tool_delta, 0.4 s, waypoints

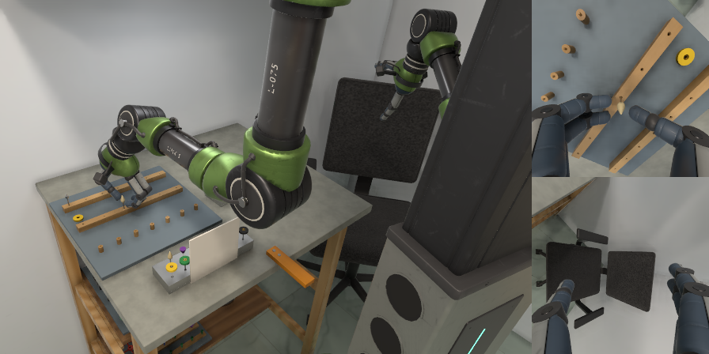R 359 368 1025, -16 65 74, -7 -76 65, 126, tips 0 -75 146, 12 74 147, -12 74 147. L -287 590 736, 0 100 0, -95 0 31, 21, tips 0 19 129, 12 -19 131, -12 -19 131. Base. Camera 629, 5 55 83, 100 -9 0

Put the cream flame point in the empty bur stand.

R500500500500500500500t500500500i500500500m500500500 L500500500500500500490t500495501i500505499m500505499 B500500500
